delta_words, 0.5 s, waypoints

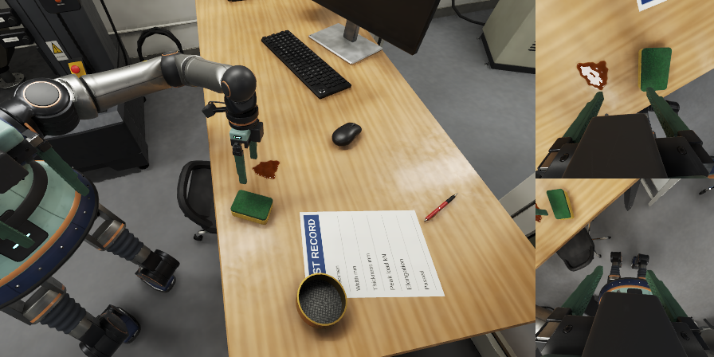R -303 340 185, 0 100 0, -49 0 -87, 80. L -57 568 436, 2 99 -13, -25 -12 -96, 80. Camera 647, -1 82 57, 100 1 0

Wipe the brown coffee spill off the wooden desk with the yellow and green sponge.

R right 0 L right 7 up 15 near 82 tipaway 5 cw 3 tipright 8
